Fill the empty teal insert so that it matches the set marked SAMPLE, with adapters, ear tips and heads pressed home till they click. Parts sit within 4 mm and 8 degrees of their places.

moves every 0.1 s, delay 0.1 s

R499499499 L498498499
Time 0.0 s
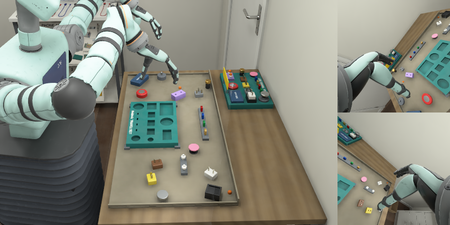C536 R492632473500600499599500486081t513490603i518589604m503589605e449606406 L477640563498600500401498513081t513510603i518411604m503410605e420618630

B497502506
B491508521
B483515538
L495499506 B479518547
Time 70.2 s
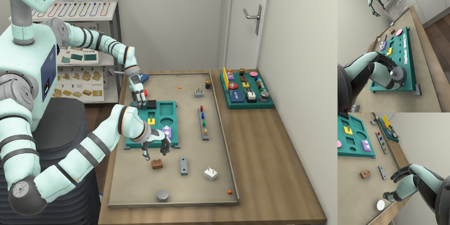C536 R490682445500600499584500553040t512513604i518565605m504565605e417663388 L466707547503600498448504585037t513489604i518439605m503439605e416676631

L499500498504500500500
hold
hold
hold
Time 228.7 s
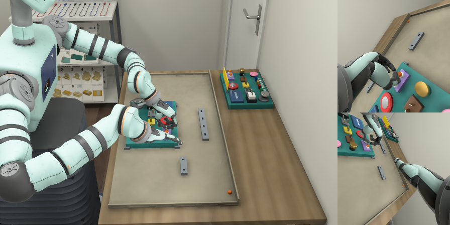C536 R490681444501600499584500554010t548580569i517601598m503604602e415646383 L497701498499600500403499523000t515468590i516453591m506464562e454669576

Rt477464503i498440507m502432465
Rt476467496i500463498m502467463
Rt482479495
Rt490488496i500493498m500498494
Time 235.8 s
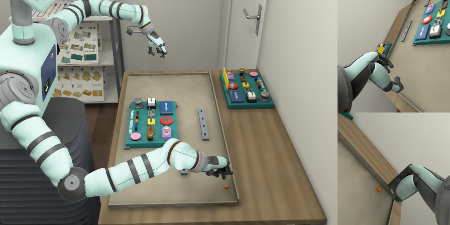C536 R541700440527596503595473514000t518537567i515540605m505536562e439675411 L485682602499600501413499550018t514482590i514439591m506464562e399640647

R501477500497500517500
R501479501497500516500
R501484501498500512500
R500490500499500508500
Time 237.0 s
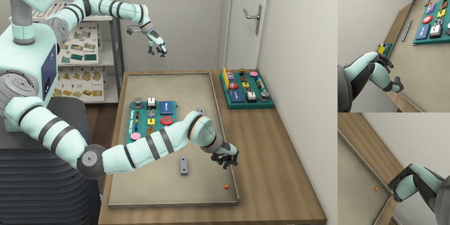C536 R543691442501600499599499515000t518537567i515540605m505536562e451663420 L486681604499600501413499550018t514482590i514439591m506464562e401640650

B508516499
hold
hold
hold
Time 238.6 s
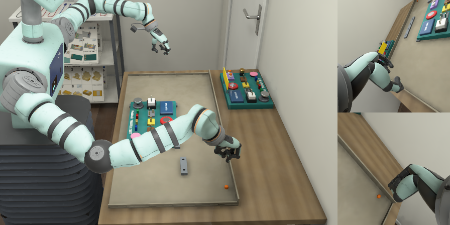C536 R545691447500600498599500515000t518537567i515540605m505536562e454666422 L489682609499600501413499550018t514482590i514439591m506464562e403640655

Re507513495 Le502502500
R499498500e507512496 L498498500e501501499
Re506511498 L498499500e501501499
R498498500e505508499 Le502502499
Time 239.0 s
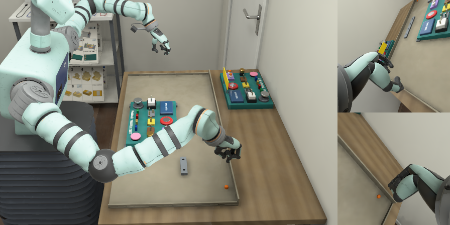C536 R545691447501600498599500515000t518537567i515540605m505536562e456672420 L489682609499600501413499550018t514482590i514439591m506464562e403639654

Re503504500 L498499500
hold
hold
hold
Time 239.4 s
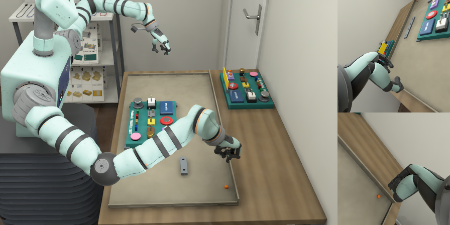C536 R545691447501600499599500515000t518537567i515540605m505536562e457673419 L489682609499600501413499550018t514482590i514439591m506464562e403639654

hold
hold
Rt499500502i499503501
R499499499t499498515i498515503
Rt497484532i498532503
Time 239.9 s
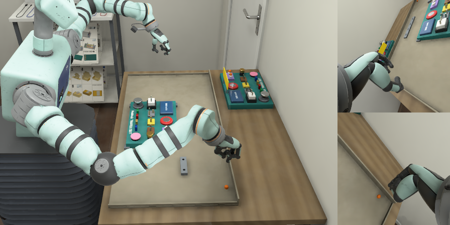C536 R545691447500600499599500515000t518537571i514544606m505536562e457673419 L489682609499600501413499550018t514482590i514439591m506464562e403639654

Rt496464534i499540500
Rt496456521i500536496
L498498500
Rt499482499
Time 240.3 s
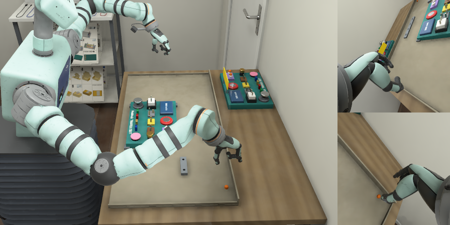C536 R545691447500600499599500515051t513497605i513586605m505536562e457673419 L489682609499600501413499550018t514482590i514439591m506464562e403639654

hold
Rt500497499
hold
R499499500500501500500
R499499499500504500500
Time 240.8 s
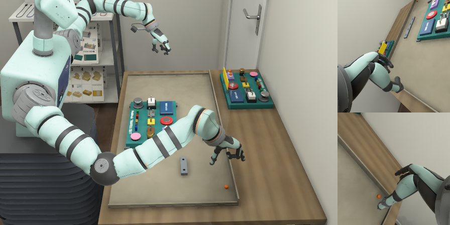C536 R545691447500600499599500514060t513490603i513589604m505536562e457673420 L489682609499600501413499550018t514482590i514439591m506464562e403639654

R499499498500507500500t500508501i500492501
R498500498500510500500t500511498i500485493
R498502499500512500500t500515492i500483488
R499503498500513500500t500513487i500488488
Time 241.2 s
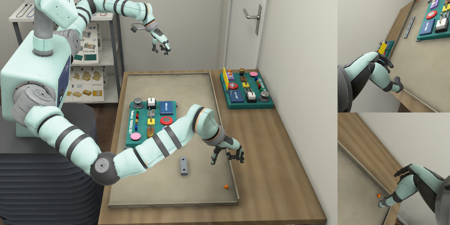C536 R545692447500600498600500502045t513499603i513576601m505536562e457673420 L489682609499600501413499550018t514482590i514439591m506464562e403639654

R499504497500515500500t500510489i501491493
R499504497500517500500t500510494i501490498
R498505497500518499500t501510497i501490499
R498505497500519499500t501511499i500495500
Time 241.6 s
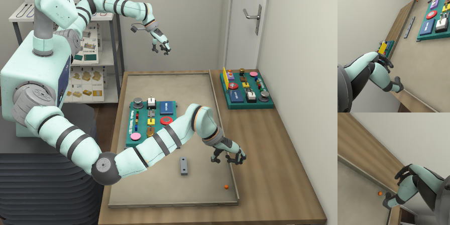C536 R545694446500600499598500478024t513513591i514562592m505536562e457674421 L489682609499600501413499550018t514482590i514439591m506464562e403639654

R498505497500519500500t501508499i500495500
R499505497500518500500t499498499i500498499
R499505497500518500500t499494500i500499500
R499505497500518500500t500499500i500499500
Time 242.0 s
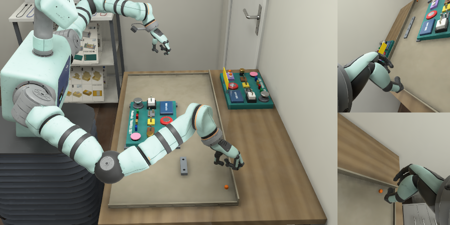C536 R545697445500600499587500451015t514519590i514557591m505536562e459675425 L489682609499600501413499550018t514482590i514439591m506464562e403639654

R499505497500519500500
R499506498500519500500t501504500
R499506497500518500500t500504500
R498507497500518500500t500504499i501495498m500500499
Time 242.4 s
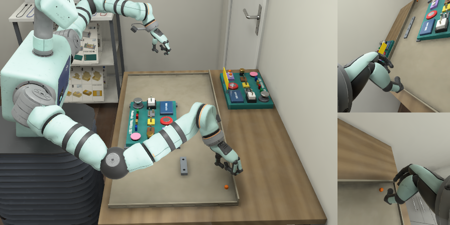C536 R545701444499600500570500428014t514520590i514556591m505536562e462676430 L489682609499600501413499550018t514482590i514439591m506464562e403639654

R498508497499518500500t500502500i500499500m500501500
R498508497499517500500t500502499i500497499
R497507498500516500500t500499501i499502501m500500501
R497507498500514500500t500500501
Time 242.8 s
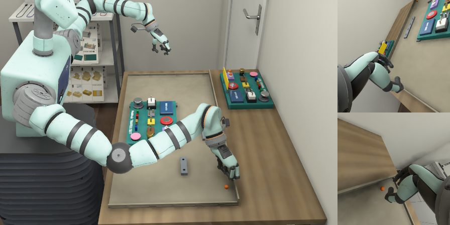C536 R545705443499600500548500412009t514523590i515554591m505537562e464677437 L489682609499600501413499550018t514482590i514439591m506464562e403639654

R498508498500512500500
R499509498500510500500i500501500
R499511498500509500500
R498514498500506500500
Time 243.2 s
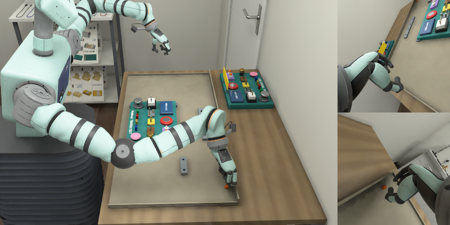C536 R545709442499600500532500405010t514523591i514556591m505536563e466677442 L489682609499600501413499550018t514482590i514439591m506464562e403639654

R498514499500503500500
R498507499
hold
hold
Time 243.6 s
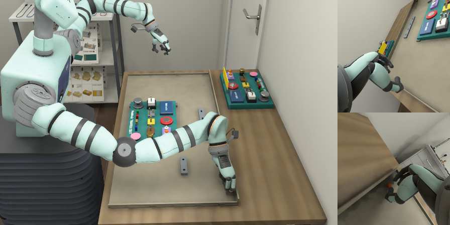C536 R544714442499600500528500404011t514523591i514556591m505536563e466678442 L489682609499600501413499550018t514482590i514439591m506464562e403639654

R500504500
R502508500
R501507500
R499504501
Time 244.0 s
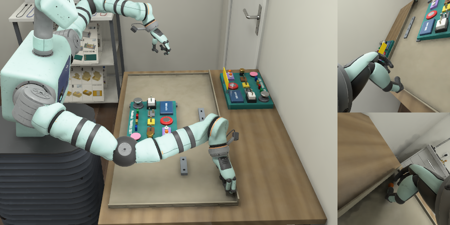C536 R545716442499600500528500404011t514523591i514556591m505536563e466678444 L489682609499600501413499550018t514482590i514439591m506464562e403639654

hold
hold
Ri500499501
Rt501502500i500498501
Rt500504500i500496501
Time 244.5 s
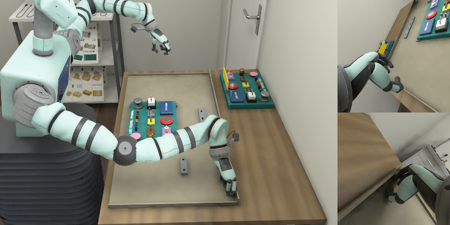C536 R545717442499600500528500404010t514524591i514556591m505536563e466678444 L489682609499600501413499550018t514482590i514439591m506464562e403640654

Ri500495501
Rt500503500
Ri501495500
Ri501495500
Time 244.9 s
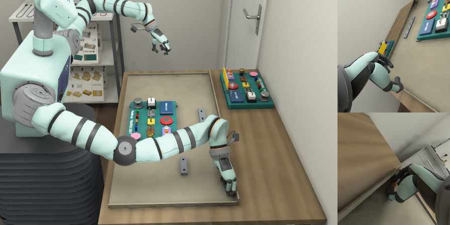C536 R545717442499600500528500404005t514527591i515554592m505536562e466678444 L489682609499600501413499550018t514482590i514439591m506464562e403640654

Rt500496500i501495500
Ri500495500
R498500500t500499499i500499499
Rt500504499i500498499m500500498
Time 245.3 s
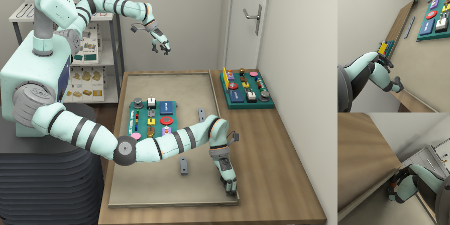C536 R545717442499600500528500404005t514525590i515549591m505536562e466678444 L489682609499600501413499550018t514482590i514439591m506464562e403640654

R498499500i501498499m500500497
R498498500t501504499
R498497500i501497499m500500497
R498495500t501502499i500498499m500500497
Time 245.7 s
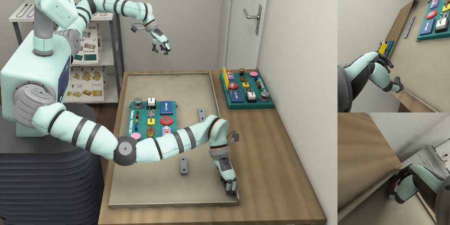C536 R545717442499600500528500404002t515528590i516549591m505536560e466679444 L489682609499600501413499550018t514482590i514439591m506464562e403639654

R498494500t500501500
R498495500i500498500
hold
Rt500502499
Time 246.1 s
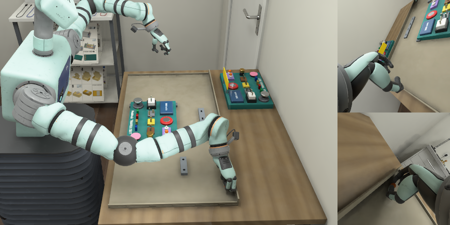C536 R545715442499600500528500404002t515528590i516549591m505536557e466678444 L489682609499600501413499550018t514482590i514439591m506464562e403639654

hold
hold
hold
R497499499
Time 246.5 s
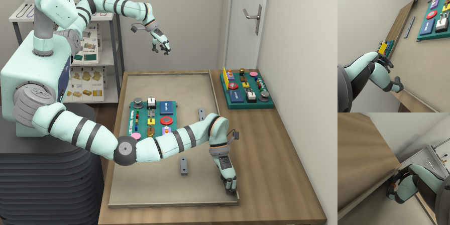C536 R545716442499600500528500404002t515528590i516549592m505536557e466678444 L489682609499600501413499550018t514482590i514439591m506464562e403639654

hold
hold
Rt500502500i500497499
hold
hold
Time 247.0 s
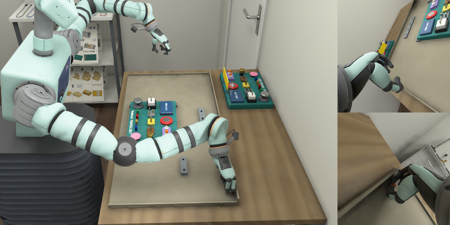C536 R545716442499600500528500404002t515528590i516548592m505536557e466679443 L489682609499600501413499550018t514482590i514439591m506464562e403639654

R496496502500498499500
R494494506500496499500e498502495
R490493511500495500500e497504494
R486493516500493501500
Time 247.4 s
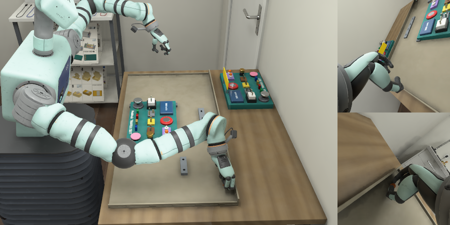C536 R544714444500600500532500405002t515528591i515548592m505536557e465680441 L489682609499600501413499550018t514482590i514439591m506464562e403639654

R482492521500490501500
R479492524500489500500
R478492526501488500500t500504499i501497498
R478492527501487501500i501496498
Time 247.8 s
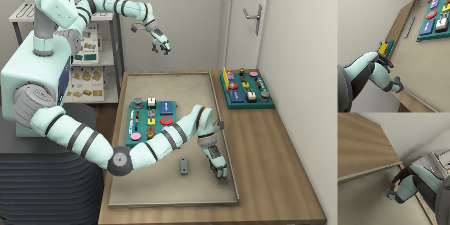C536 R536711454500600499546499411002t515528591i515548592m505536557e461687439 L489682609499600501413499550018t514482590i514439591m506464562e403639654

R478492527500487501500t500504498m500501499
R478492527500487501500t500505498e495510503
R478492527500487501500m500501498
R478492527500487501500i501495497
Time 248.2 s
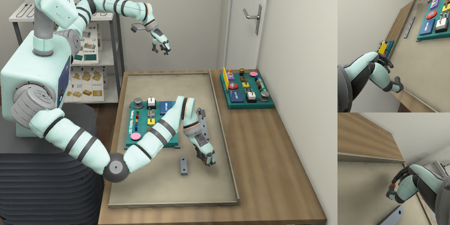C536 R527708466500600499562500422002t514528591i516548592m505537556e457693439 L489682609499600501413499550018t514482590i514439591m506464562e403639654

R478491527501487501500t501504498
R477490527501487501500e497508508
R477489528500487500500e503495499
R478489528500487500500e508482490
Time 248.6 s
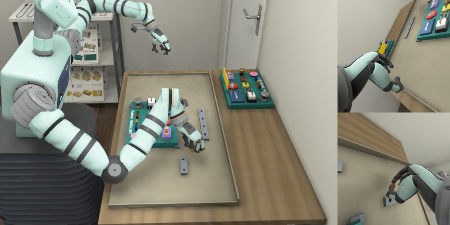C536 R517705478500600500577500436002t514528591i516548591m505537555e456695441 L489682609499600501413499550018t514482590i514439591m506464562e403639654

R478490526500487501500e511476488
R478490526500487501500e512475491
R478490527501487501500e512476495
R478490526501487501500e511476498
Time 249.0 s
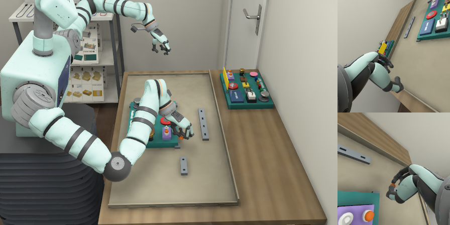C536 R508701490500600498588499453002t515528591i516548591m505537555e461685437 L489682609499600501413499550018t514482590i514439591m506464562e403640654

R478491526501487501500e510478501
R479493525501488501500e510481504
R482498522501490501500e507488506
R486503519501491501500e504494507
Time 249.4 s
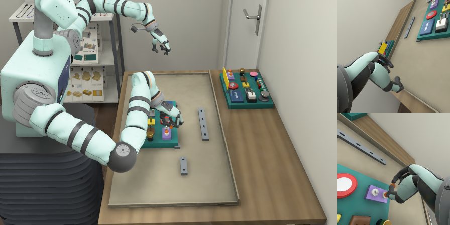C536 R499699501500600499595499469002t515528591i516547591m505537555e465676437 L489682609499600501413499550018t514482590i514439591m506464562e403640654

R491506512e502499505
R495508505501498501500t501504499i500497499e500503502
R498505501t501503499i500498499m500500501
R499500499
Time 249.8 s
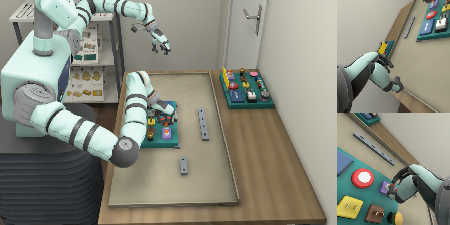C536 R496703506499600499597501476002t515528591i516548591m505537555e466676438 L489682609499600501413499550018t514482590i514439591m506464562e403640654

Rm500499502
hold
hold
hold
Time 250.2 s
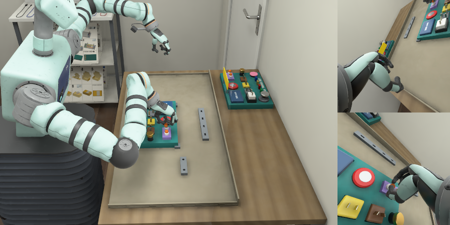C536 R496703506499600499597501476002t515528591i516548591m505536557e466676438 L489682609499600501413499550018t514482590i514439591m506464562e403639654

hold
R500498499
hold
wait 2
R499498500498500501500
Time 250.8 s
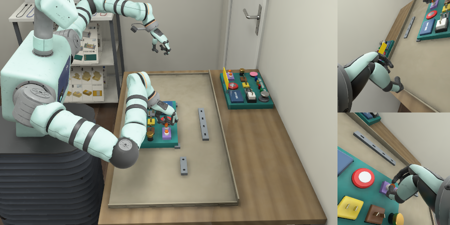C536 R497703506499600499597501476002t515528591i516548592m505536557e466676438 L489682609499600501413499550018t514482590i514439591m506464562e403639654

R499497500497500502500e505488504
R499497500498500501500e505487502
R499498500e502492500
hold
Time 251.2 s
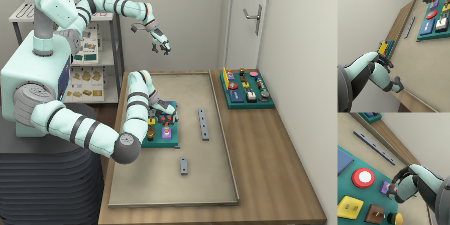C536 R497702506497600496597502476002t515528591i516548592m505536557e467671439 L489682609499600501413499550018t514482590i514439591m506464562e403640654

hold
hold
hold
R499498499500500501500
R499498499500500502500
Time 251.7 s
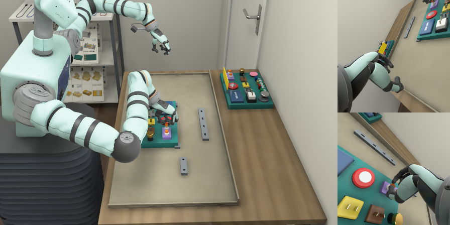C536 R497702506497600496597502476002t515528591i516548592m505536557e467670439 L489682609499600501413499550018t514482590i514439591m506464562e403640654

R499499499
R499500499t500504498
R499501499
Ri500497498
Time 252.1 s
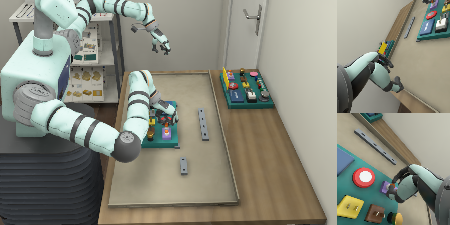C536 R497703506495600496597504476002t515528591i516548592m505536557e467671439 L489682609499600501413499550018t514482590i514439591m506464562e403640654

R498500499m500501499
R498500499
hold
hold
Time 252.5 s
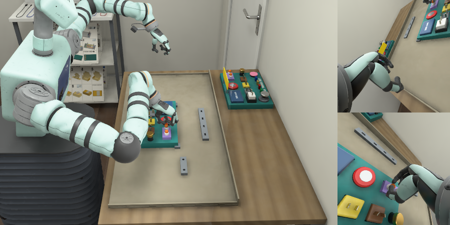C536 R497703506495600496597504476002t515528591i515548591m505537556e467671439 L489682609499600501413499550018t514482590i514439591m506464562e403640654

Ri501496498
hold
Rt500503499i501497499
Rt500501500i500499500
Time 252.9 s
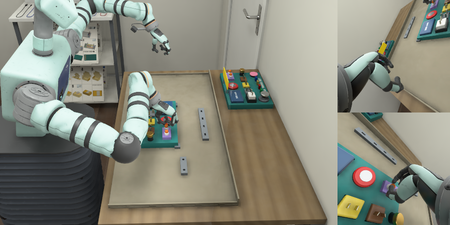C536 R496703506495600496597504476002t515528591i516548591m505537556e467671439 L489682609499600501413499550018t514482590i514439591m506464562e403640654

Rt500499500i499501500
Rt500498500i499502500
Rt500497500i499503500
Rt499494501i499507500m500500502
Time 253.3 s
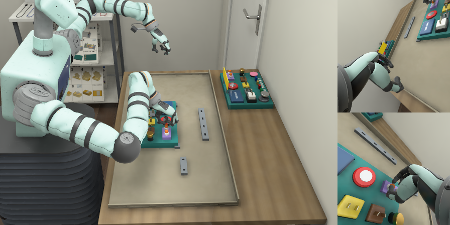C536 R497703506495600496597504476004t515527591i515549592m505537556e467671439 L489682609499600501413499550018t514482590i514439591m506464562e403640654

Rt499495500i499507500m500501503
Rm500500505
Rm500499504
Rm500499503
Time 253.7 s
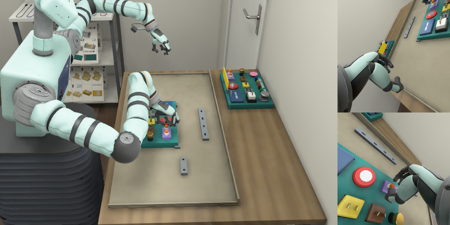C536 R497703506495600496597504476013t514522591i514557592m505538560e467671439 L489682609499600501413499550018t514482590i514439591m506464562e403640654

hold
Rm500500501
hold
R499498499
R499496499
R498494498501500499500
